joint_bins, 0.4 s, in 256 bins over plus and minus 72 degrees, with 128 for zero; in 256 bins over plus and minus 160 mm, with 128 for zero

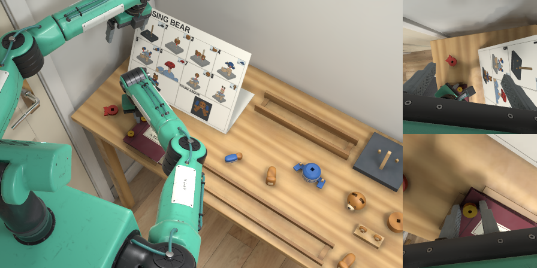R joints 62 -15 -82 36 61 -77 -155, 650 144 28, 0 0 -100, 46 -89 0, 31. L joints 88 15 -88 47 73 -103 -91, 779 230 288, -6 33 -94, 85 -48 -23, 110. Torso joints 765. Base. Camera -145 -461 1522, 46 23 -86, 38 -92 -4

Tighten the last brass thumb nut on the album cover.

127 128 130 129 126 127 183 41 128 128 128 128 128 128 128 255 127 128 128 128
